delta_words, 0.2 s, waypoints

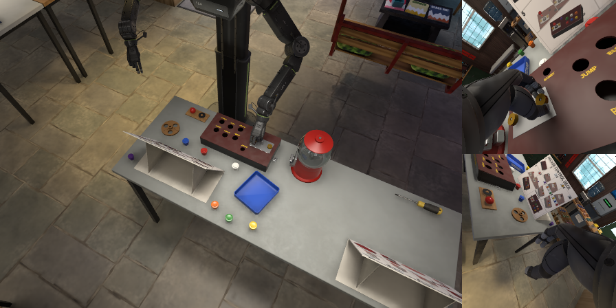R -489 1077 1237, 0 100 0, 21 0 -98, 50, tips 13 8 104, 20 71 106, 5 71 105, -8 34 56, -18 33 50. L 121 1215 860, -1 100 -2, 38 2 92, 19, tips 14 -24 103, 19 -57 104, 5 -56 104, -8 -34 53, -18 -33 48. Base. Camera 2090, 0 84 54, 100 0 0

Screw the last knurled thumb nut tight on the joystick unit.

R near 1 tipaway 0 open 1t500499501i500500500m500500500r500500500l500500500 L left 1 down 1 near 2 cw 5 close 1t499496499i500501500m500501500r500500502l500500502
